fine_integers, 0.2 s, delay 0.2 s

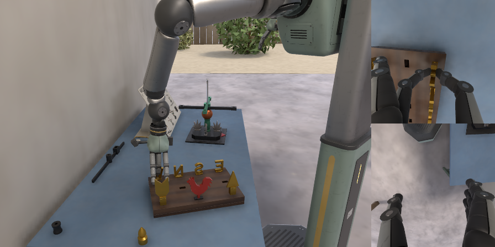R 460 -371 434, 0 0 -100, 76 65 0, 126, tips 0 -75 145, 23 74 147, 0 74 147, -23 74 147. L 320 549 72, -1 11 -99, 87 -48 -6, 4, tips 0 13 144, 23 -93 137, 0 -9 146, -23 -93 137. Base. Camera -440 1050 609, 71 -60 -36, -65 -76 -2
45952,-37057,43385,13230,28491,-51,12610,0,-7532,14508,2303,7365,14673,0,7365,14673,-2303,7365,14673,32033,54924,7209,-26189,-15427,-667,396,0,1267,14400,2303,-9348,13688,0,-899,14604,-2303,-9272,13717,0,0,0

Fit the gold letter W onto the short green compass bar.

45951,-37064,43383,13232,28493,-40,12610,0,-7528,14510,2303,7360,14675,0,7360,14675,-2303,7360,14675,32087,54878,7914,-26191,-15428,-668,0,0,-201,13697,2303,-8948,13988,0,1494,13387,-2303,-8079,14387,9,-6,0
